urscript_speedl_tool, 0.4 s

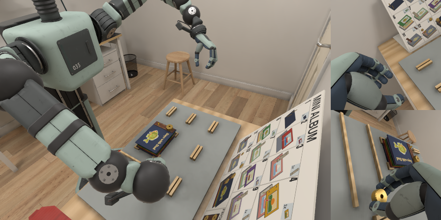R -68 478 270, 1 100 -1, -6 1 100, 18, tips 13 23 105, 20 53 105, 5 54 106, -8 34 48. L 121 341 685, -23 91 -35, -83 0 56, 30, tips 13 -18 104, 18 -61 105, 3 -61 105, -11 -61 102. Base. Camera 534, -5 63 77, 100 8 0

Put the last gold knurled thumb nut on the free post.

speedl(in_tool([-0.036, 0.247, -0.040, 0.01, -0.01, -1.20]), a=5) # right
rq_move(247) # right
set_thumb([0.000, 0.000, 0.000]) # right
set_index([0.000, 0.000, 0.000]) # right
set_middle([0.000, 0.000, 0.000]) # right
set_ring([0.000, 0.002, -0.002]) # right
speedl(in_tool([-0.002, 0.000, 0.000, 0.00, 0.00, 0.00]), a=5) # left
rq_move(159) # left
set_thumb([0.000, 0.000, 0.000]) # left
set_index([0.000, 0.000, 0.000]) # left
set_middle([0.000, 0.000, 0.000]) # left
set_ring([0.000, 0.000, 0.000]) # left
set_base([0.000, 0.000, 0.000])
